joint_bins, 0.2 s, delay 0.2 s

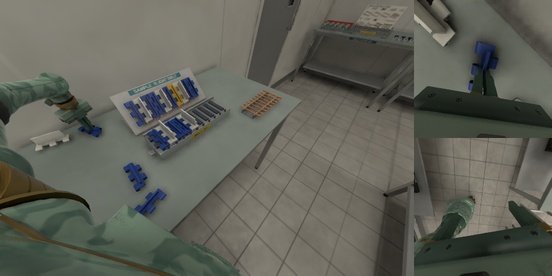R joints 124 85 -94 109 154 -140 80, 383 -457 1100, 1 0 -100, 0 -100 0, 110. L joints 96 82 -115 44 135 -84 -104, 332 750 878, 1 0 -100, 100 6 1, 4. Torso joints 306. Base. Head 26 49. Camera 149 34 1339, 59 29 -75, 44 -90 0

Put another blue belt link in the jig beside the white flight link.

128 128 128 128 128 128 128 255 141 134 134 136 118 113 139 0 128 128 128 128 128 128
